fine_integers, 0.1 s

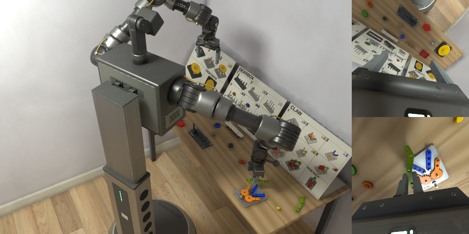R 276 -492 65, 0 0 -100, -78 -62 0, 13. L 537 -12 460, 0 0 -100, 0 100 0, 110. Base. Camera -867 -938 1449, 59 49 -64, 62 -78 -2
27573,-49219,6458,28306,-13610,-19,1274,53711,-1247,46042,4,-31414,-10,11000,0,0,0

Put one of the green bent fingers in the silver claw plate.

27173,-49209,5233,28874,-12363,-23,0,53747,-1242,46035,3,-31412,-6,11000,-2,0,0
